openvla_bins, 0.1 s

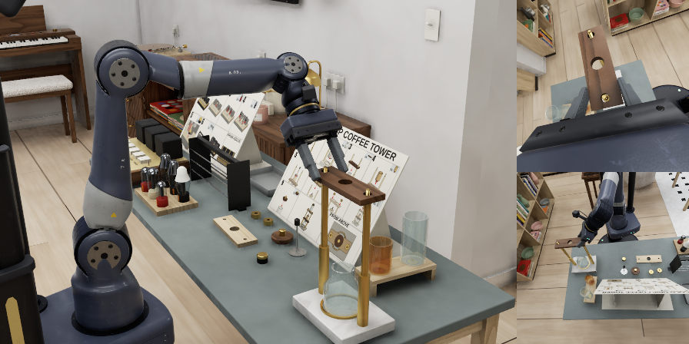R 138 -3 1260, 34 90 -28, -88 20 -44, 55. Base. Camera 762, -2 -93 -36

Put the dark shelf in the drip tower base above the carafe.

128 129 129 128 128 128 105 128 128 128
